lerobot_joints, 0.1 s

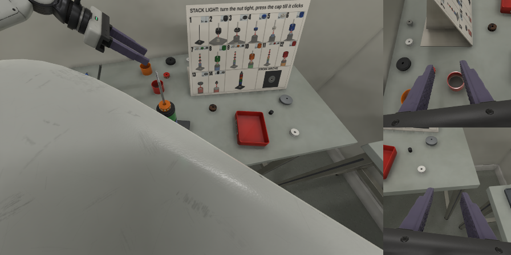R joints 52 97 -54 132 -93 41 -173, 450 -292 167, 60 38 -70, 53 -85 0, 50. L joints 98 108 -97 108 120 -58 -48, 415 447 159, 55 -45 -71, -63 -78 0, 48. Torso joints 324. Base. Head 35 60. Camera 124 38 476, 41 29 -87, 57 -82 0
{"right_j1.pos": 52.4, "right_j2.pos": 96.6, "right_j3.pos": -54.5, "right_j4.pos": 131.8, "right_j5.pos": -93.1, "right_j6.pos": 40.7, "right_j7.pos": -173.1, "right_grip.pos": 39, "left_j1.pos": 98.2, "left_j2.pos": 108.1, "left_j3.pos": -97.2, "left_j4.pos": 108.0, "left_j5.pos": 119.6, "left_j6.pos": -57.8, "left_j7.pos": -48.1, "left_grip.pos": 38, "t1.pos": 324.4, "forward.pos": 0.0, "left.pos": 0.0, "turn_left.pos": 0.0, "pan.pos": 35.1, "tilt.pos": 60.1}

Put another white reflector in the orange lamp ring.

{"right_j1.pos": 52.3, "right_j2.pos": 96.6, "right_j3.pos": -54.5, "right_j4.pos": 131.8, "right_j5.pos": -93.2, "right_j6.pos": 40.6, "right_j7.pos": -173.1, "right_grip.pos": 39, "left_j1.pos": 95.9, "left_j2.pos": 102.7, "left_j3.pos": -99.2, "left_j4.pos": 105.8, "left_j5.pos": 114.9, "left_j6.pos": -49.3, "left_j7.pos": -39.8, "left_grip.pos": 38, "t1.pos": 324.5, "forward.pos": 0.0, "left.pos": 0.0, "turn_left.pos": 0.0, "pan.pos": 35.0, "tilt.pos": 60.1}
